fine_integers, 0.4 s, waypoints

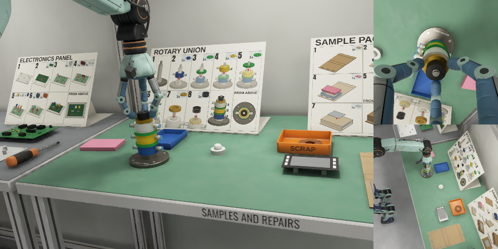R 536 -27 137, 0 0 -100, 17 99 0, 42, tips 0 -29 147, 25 14 147, -25 15 147. Camera -226 -483 352, 88 39 -28, 38 -92 -9
53649,-2710,13739,-2700,-31277,15,4168,0,-2866,14696,2512,1446,14651,-2475,1488,14688

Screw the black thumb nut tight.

53639,-2754,13698,-2716,-31274,13,3053,0,-2266,14696,2112,1246,14651,-1975,1188,14688
